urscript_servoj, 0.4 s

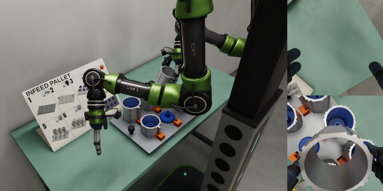R joints -25 -22 129 37 -108 63, 295 -48 240, 28 17 -95, 82 -56 14, 88, tips 0 -52 145, 12 53 147, -12 53 147. L joints 31 -18 116 -40 -105 -85, 263 408 181, 0 0 -100, -70 72 0, 106, tips 0 62 145, 12 -61 147, -12 -61 147. Torso joints 838. Base. Camera -265 731 864, 53 -57 -62, -73 -68 0
servoj([-0.4288, -0.3892, 2.2543, 0.6483, -1.8931, 1.1011]) # right
rq_move(78) # right
set_thumb([0.000, -0.052, 0.145]) # right
set_index([0.012, 0.053, 0.147]) # right
set_middle([-0.012, 0.053, 0.147]) # right
servoj([0.5352, -0.3069, 2.0287, -0.7005, -1.8346, -1.4843]) # left
rq_move(41) # left
set_thumb([0.000, 0.062, 0.145]) # left
set_index([0.012, -0.061, 0.147]) # left
set_middle([-0.012, -0.061, 0.147]) # left
set_torso([0.838])
set_base([0.000, 0.000, 0.0000])

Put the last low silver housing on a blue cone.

servoj([-0.7037, -0.2699, 2.0730, 0.7148, -1.9014, 1.4188]) # right
rq_move(108) # right
set_thumb([0.000, -0.025, 0.143]) # right
set_index([0.012, 0.031, 0.146]) # right
set_middle([-0.012, 0.029, 0.146]) # right
servoj([0.5456, -0.3012, 2.0250, -0.7010, -1.8416, -1.4810]) # left
rq_move(40) # left
set_base([0.000, 0.000, 0.0001])
